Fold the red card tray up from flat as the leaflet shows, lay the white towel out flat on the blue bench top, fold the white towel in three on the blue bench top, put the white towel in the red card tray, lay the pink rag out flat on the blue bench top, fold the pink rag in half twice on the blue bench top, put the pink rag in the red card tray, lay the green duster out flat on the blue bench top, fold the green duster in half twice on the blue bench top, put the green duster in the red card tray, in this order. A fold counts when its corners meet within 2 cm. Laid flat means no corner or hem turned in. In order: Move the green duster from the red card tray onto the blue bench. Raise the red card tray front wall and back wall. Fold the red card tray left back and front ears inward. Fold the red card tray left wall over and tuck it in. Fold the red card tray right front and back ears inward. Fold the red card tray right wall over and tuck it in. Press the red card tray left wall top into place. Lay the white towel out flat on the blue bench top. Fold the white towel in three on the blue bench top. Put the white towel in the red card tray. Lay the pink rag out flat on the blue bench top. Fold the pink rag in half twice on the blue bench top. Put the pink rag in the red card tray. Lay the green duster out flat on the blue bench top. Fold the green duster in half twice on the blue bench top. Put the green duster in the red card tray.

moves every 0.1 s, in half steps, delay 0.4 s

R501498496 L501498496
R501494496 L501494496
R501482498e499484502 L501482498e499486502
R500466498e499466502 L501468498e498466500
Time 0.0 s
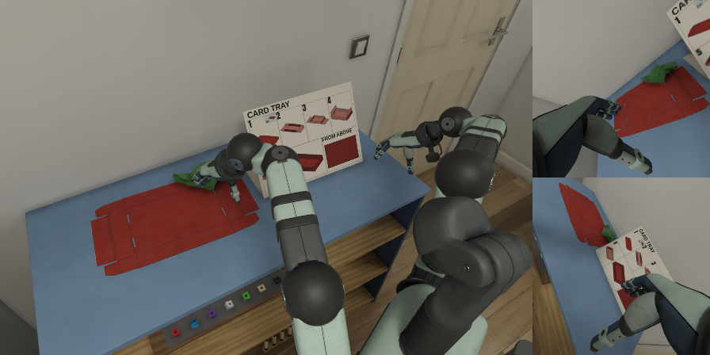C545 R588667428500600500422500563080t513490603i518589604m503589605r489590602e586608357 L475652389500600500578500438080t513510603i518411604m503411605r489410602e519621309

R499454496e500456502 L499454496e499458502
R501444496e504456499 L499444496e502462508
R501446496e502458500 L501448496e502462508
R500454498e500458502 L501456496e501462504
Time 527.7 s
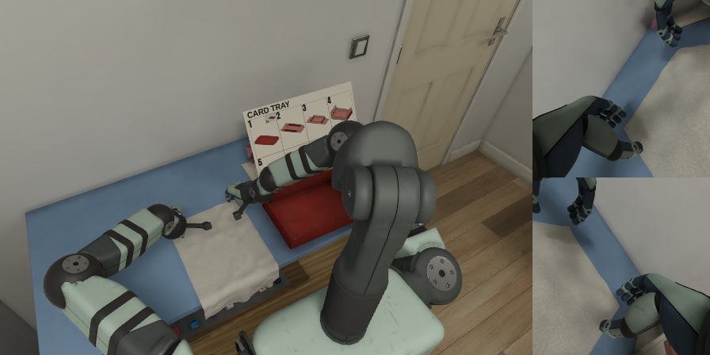C545 R475717434491599511435486575046t513510605i518568605m503569605r490569602e544624394 L435717412495599512535513407045t513490604i518431605m503431605r489431602e422641325

R503514497 L500516494
R496510509500502500500 L498510507
R490506519 L494506518e510516516
R488506526 L489506523t499500500
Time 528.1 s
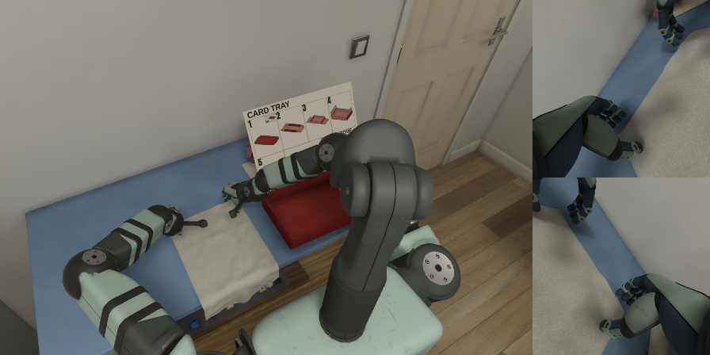C545 R472725439491599511435486575046t513510605i518568605m503569605r490569602e541631396 L432725417495599512534513407045t513490604i518431605m503431605r489431602e424646328

R490506525t500502500 L487504524
R490506525 L489504523t499498500
R490506525 L489504521
R491506523t500503500 L491504521t500497500
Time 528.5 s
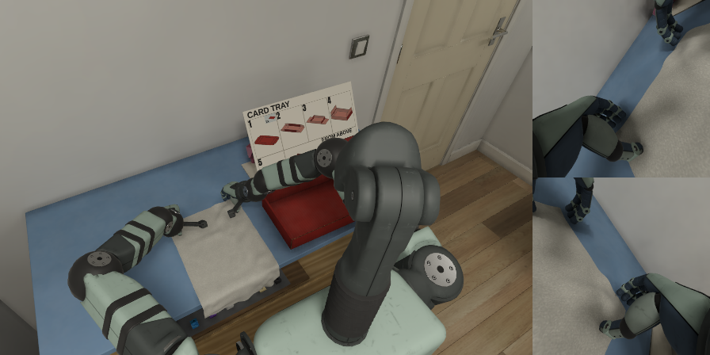C545 R471725442491599511436486575047t512508604i518568605m503569605r490569602e539634396 L430725419495599513535514407047t513491604i518431605m503431605r489431602e426648330

R491506521 L489504521
R491506523t500504500 L487504524
R489506523 L487504522
R487508524 L489506521t501497500
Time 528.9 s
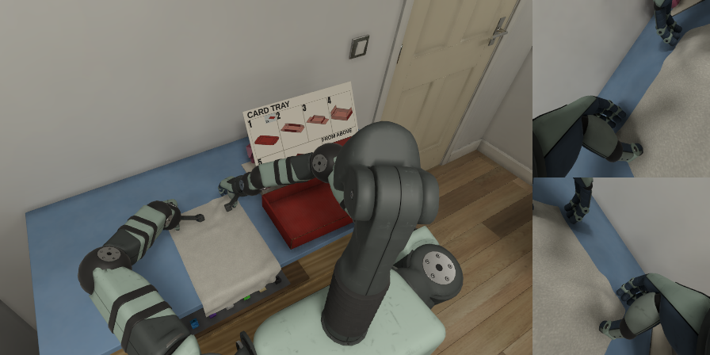C545 R468725447492599511436486575047t512509604i518568605m503569605r490569602e537638395 L428725425495599513535513407047t512491604i518431605m503431605r489431602e428649333

R487508522 L489506521
R487508522 L489506523
R487508522t501503500 L489506523
R488506519 L489506523t501498501
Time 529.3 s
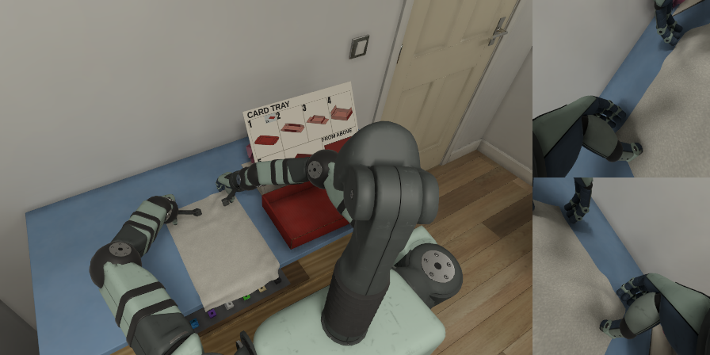C545 R465725453492599511436486575046t512510604i518568605m503569605r490569602e535643395 L425725430495599513535513407046t512490604i518431605m503431605r489431602e432650337

R490506519 L487506522
R491506521 L489506521
R494504518 L490506519
R498496509 L494498510
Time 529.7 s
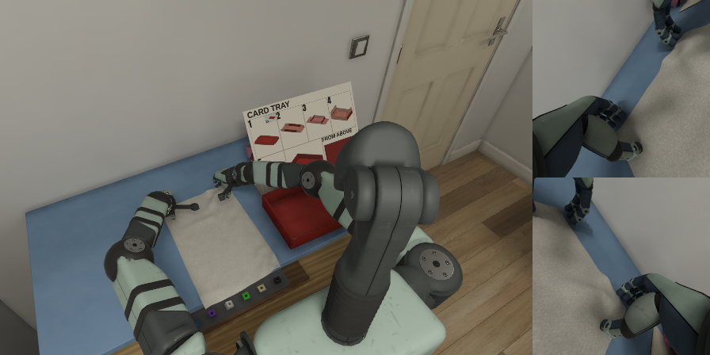C545 R462725457492599511436486575045t513511604i518568605m503569605r490569602e532649393 L422725435495599513535513407046t513490604i518431605m503431605r489431602e437653341

R502486501t500501500 L500488502t500498500
R503476497t499500500 L501478498
R508470492t499498500 L504472491t499501499
R518472475 L512472474e470484481
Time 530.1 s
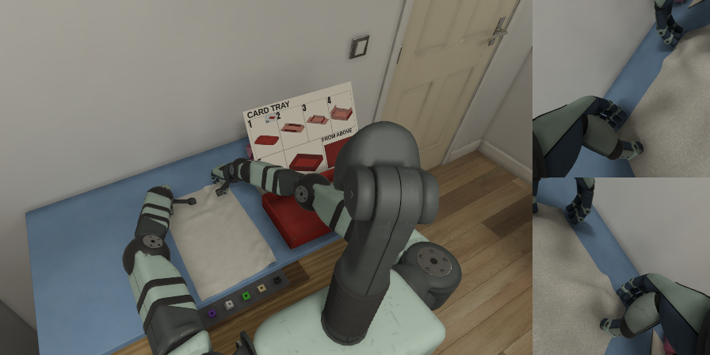C545 R460725461492599511436487575044t513512604i518568605m503569605r490569602e529657390 L420725439496599512534513407045t513489605i518431605m503431605r489431602e443656345

R527474458e536436522 L518474458
R529474451 L521474451
R536472437 L527472444
R544462427 L531462436
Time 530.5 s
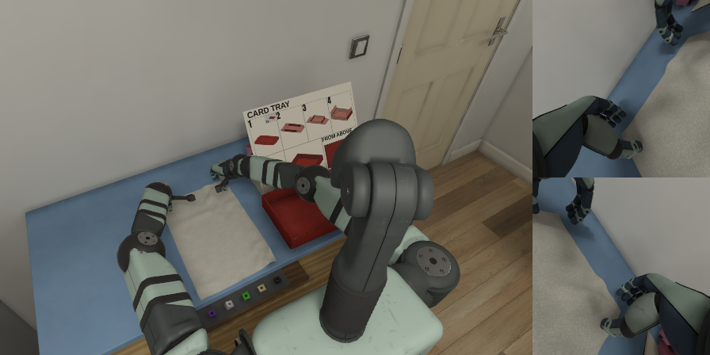C545 R461721460491599511436486575044t513511604i518568605m503569605r490569602e532646393 L421721438495599513535514407045t513489604i518431605m503431605r489431602e438651342

R552458419 L535460425
R554458418 L536458421
R554462420 L536460421
R556462420t500499500 L537462425t500501500
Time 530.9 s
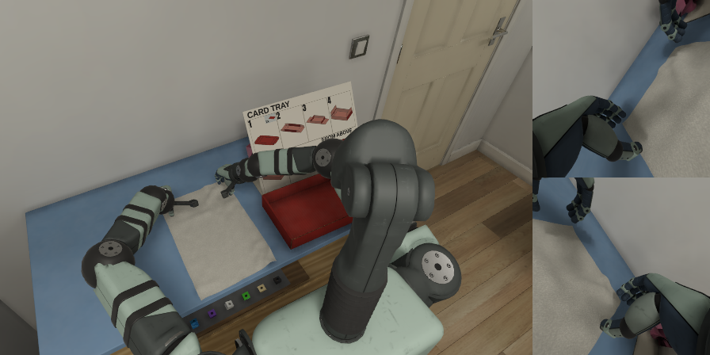C545 R469714447491599512436485575045t513511604i518568605m503569605r490569602e542629396 L426714426495599513535514407045t513490604i518431605m503431605r489431602e427644331

R554472420498496499500t500498500i500502500m500502500r500502500 L535472434496502499500t500502500i500498500m500498500r500498500
R552484421495492495500t500499500i500501500m500501500r500501500 L529480443493506498500t500501500i500499500m500499500r500499500
R552492421494492493500t500497500i500503500m500503500r500503500e533470492 L525484450493508498500t500503500i500497500m500497500r500497500
R552490419495492495500t500497500 L525486450493510498500e487494474
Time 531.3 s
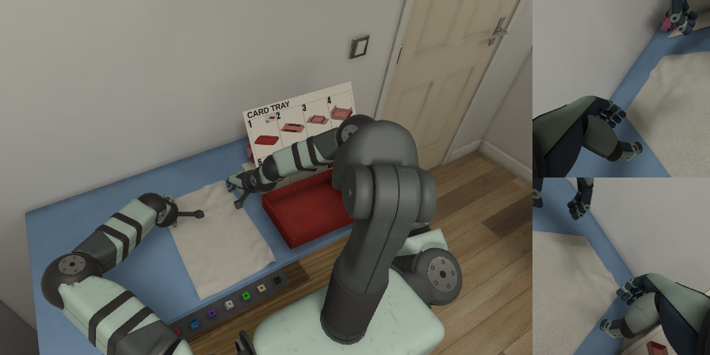C545 R480705430491599512436485575045t513511604i518568605m503569605r490569602e552613393 L434705409495599513535514407046t513490604i518431605m503431605r489431602e420636319

R537492443495494497500 L518492465
R516496475i500501500 L508498483
hold
L500500502498500500500
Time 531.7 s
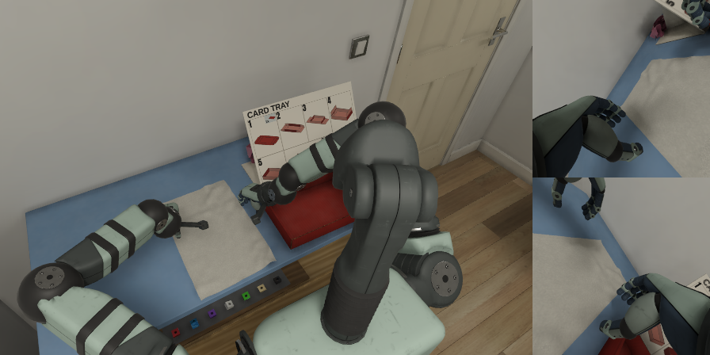C545 R492702412493599508431489572050t512508604i518571605m503571605r490571603e560605390 L439702397497600509530510405050t512492604i518429605m503429605r489429602e417633312

hold
R502500500
R499512502500504498500t500499500i500502500m500502500r500502500 L508512492500498498500t500502500i500498500m500498500r500498500
R492530508497512497500t500499500i500501500m500501500r500501500 L516532483498492499500t500500501i500500501m500501500r500500499
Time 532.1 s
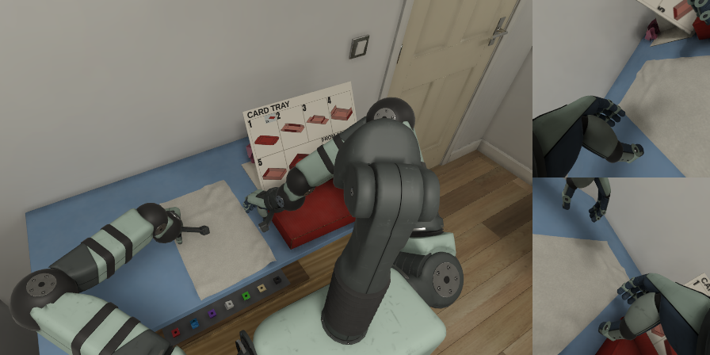C545 R493702409494600507430491571052t512507604i518572605m503572605r490572602e562604390 L440702395497600508529509405052t512493604i518428605m503428605r489428602e416633311

R488542511495518497500t500498500i500502500m500502500r500503500 L520544481496488499500t500503500i500498500m500498500r500497500
R488544511495518497500t500499500i500500501m501500500r500500499 L520544481493488498500t500501500i499500500m500500501r500499500
R490544511497518497500t500497500i500503500m500503500r500503500 L520544481495488497500t500503500i500497500m500497500r500497500
R490542511497518497500i500502500r500502500 L522544480496488499500
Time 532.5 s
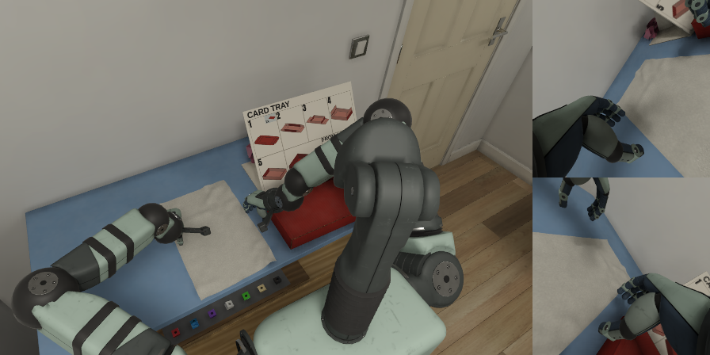C545 R493705410496600506433493574054t512506604i518573605m503573605r490573603e558606390 L442705393498600507531507405054t512494604i518427605m503427605r489427602e417634313

R491528506498514499500 L517530485496492501500m500498500
L509510494
hold
hold
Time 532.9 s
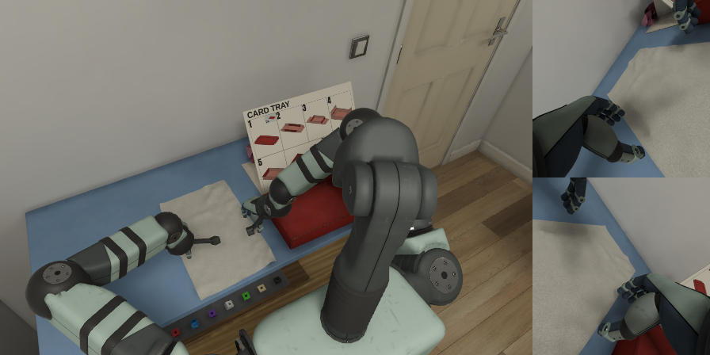C545 R490715413499600503444497583058t512504604i518575606m503575605r489575602e548613391 L446715390499600503540503408058t512496605i518425606m503426605r489425602e419637318

hold
hold
hold
L500498500
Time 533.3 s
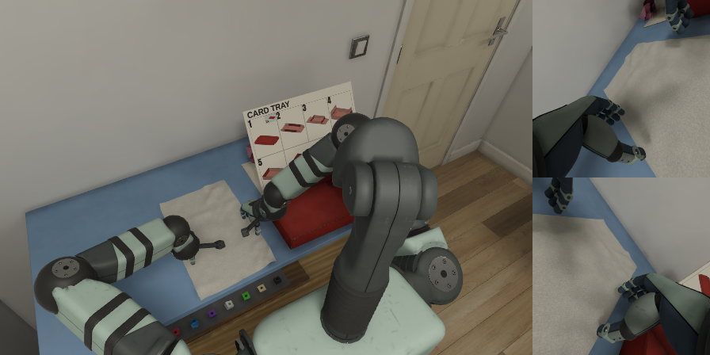C545 R489716413499600502446497584059t512503604i518575605m503576605r489576602e546614391 L446717389498600502541502409060t512497605i518425606m503425605r489424602e419637319

hold
L502498500
hold
hold
L505498495490500494500
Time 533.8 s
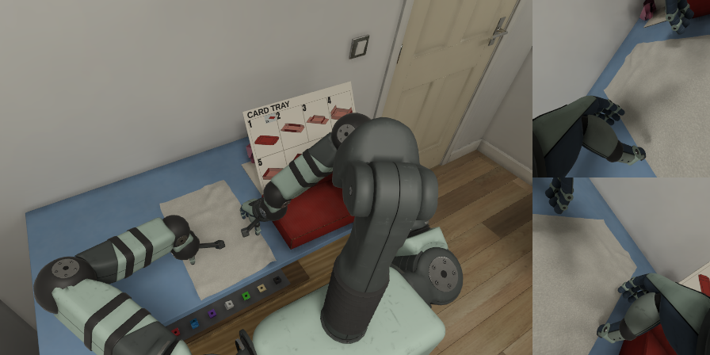C545 R489716413499600502446497584059t512503604i518575605m503576605r489576602e547614391 L446717389499600502541502409060t512497605i518425606m503425606r489424602e419637319

L508498490481500490500
L506496490479498491500e507498511
L506498490479498491500
L504500493
hold
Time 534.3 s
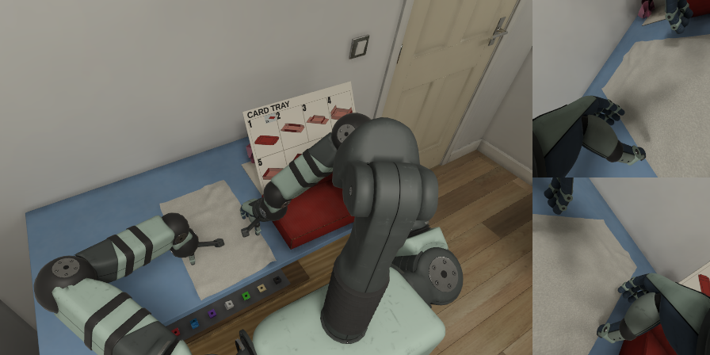C545 R489716413499600502446497584059t512503604i518575605m503576605r489576602e547614391 L447716388502600495541494409060t512497605i518425606m503425606r489424602e420636320

hold
hold
R502512501 L502512501509500504500
R503526503500498500500 L503524503517498510500
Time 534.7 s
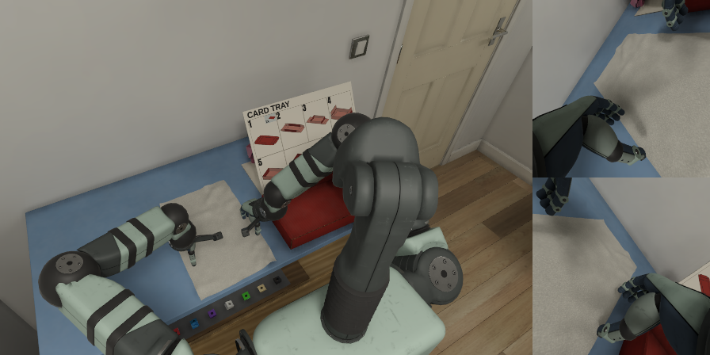C545 R489716413499600502446497584059t512503604i518575605m503576605r489576602e547614391 L448716387507599486542484410060t512497605i518425606m503425606r489424602e421636321

R502532501 L501530504521496511500
R502528501500498500500 L501528504521496509500
R502524501 L500522500514496505500
R504522499 L501520496
R504520499 L501518498
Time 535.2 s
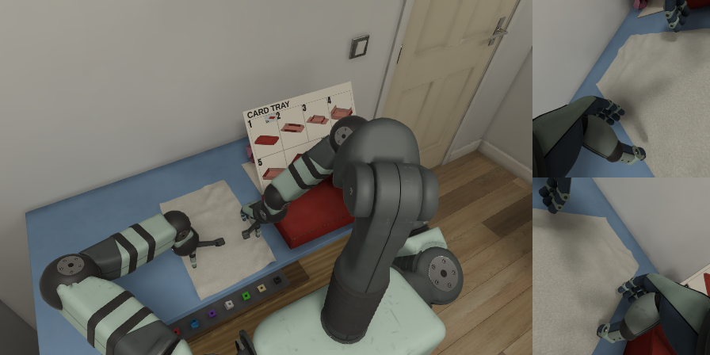C545 R489721414499600502445498584059t512503604i518575605m503576605r489576602e545618393 L447721388501600496543496410060t512497605i518424606m503425606r489424602e420639321

R502516500 L502518500
R502510500
hold
L501508498t502499500
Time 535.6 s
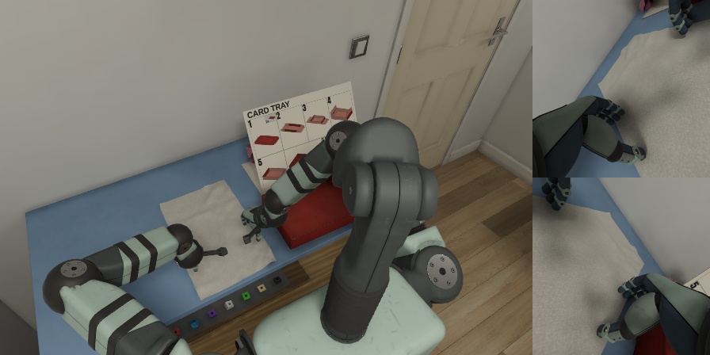C545 R490726414499600502445498583059t512503604i518575605m503576605r489576602e544621394 L447726388499600502545502411060t512497605i518424606m503425606r489424602e420643321

Rt501502500i500499500m500498500r500499500 Lt502498500i500501500m500502500r500502500
Rt501507500i500498500r500496500 Lt501496500m500501500r500504500
Rt501514500i500494500m500496500r500494500 Lt502487500i500506500m500504499r500506500
Rt501521499i500490500m500494500 Lt502479499i500510500m500506499
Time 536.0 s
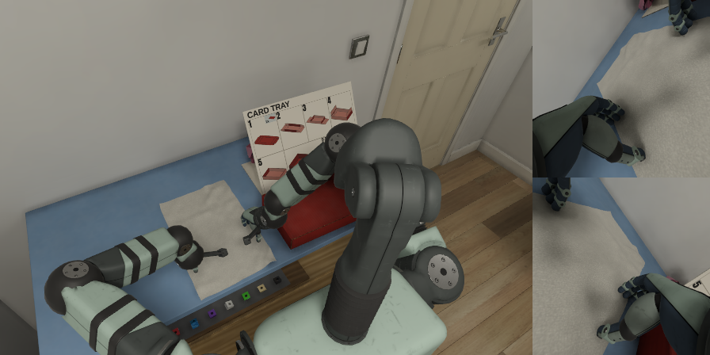C545 R490726414499600502445498583060t512502604i518575605m503576605r489576602e544622394 L447726388499600502545502411060t511498604i518425606m503425606r489424602e420643322

Rt502522499i500490500m500494500r500496500 Lt502477498i500511499m500507499r500504500
Rt501516498i500492499m500494499r500495500 L500508500500500502500t502480498i500509499m500507500r500505500
Rt501508499i500495499m500494499r500492500 Lt501509501i500495500m500498501r500497500
Rt500502500m500494500r500491500 Lt500518502
Rt500498501i500498500 Lt500522501i500491500m500494500
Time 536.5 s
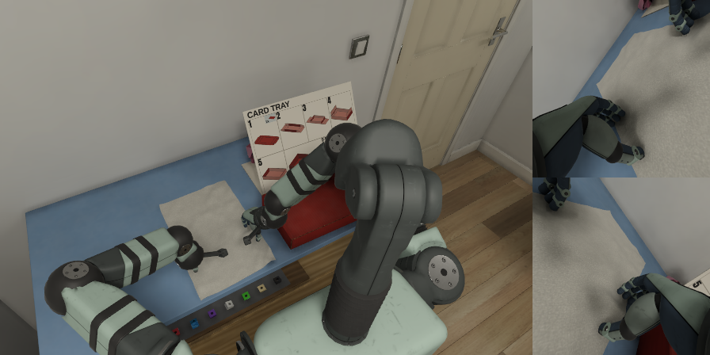C545 R490726414499600502445498583044t512513604i518568605m503571605r489570602e544622394 L447726388500600502545502411046t512489604i518432606m503429605r489430602e420643322

Rt500497501r500495500 Lt500520500i500496500m500497500
Lt501517499i500499500m500499500
Rt500496501 Lt501512499
Lt501503500i500502500m500502500r500502500
